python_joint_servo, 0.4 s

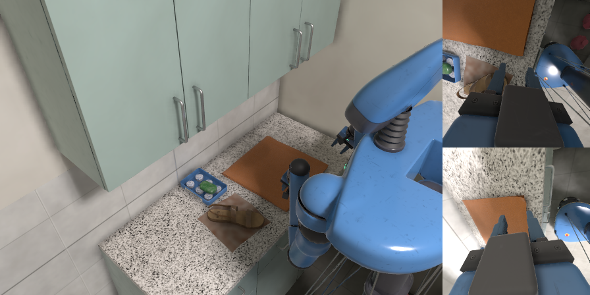R joints 57 8 122 20 -112 41, 364 -529 1059, 41 -6 -91, -91 -4 -41, 44. L joints -51 13 117 -3 -112 -40, 376 -131 1064, 24 -21 -95, -97 -4 -24, 44. Torso joints 776. Camera -166 847 2271, 52 -54 -66, -74 -68 -3
right.servo_j([0.998, 0.143, 2.121, 0.341, -1.951, 0.719])
right.gripper.move(0.044)
left.servo_j([-0.890, 0.230, 2.050, -0.059, -1.952, -0.695])
left.gripper.move(0.044)
torso.move(0.776)

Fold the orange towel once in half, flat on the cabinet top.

finish()
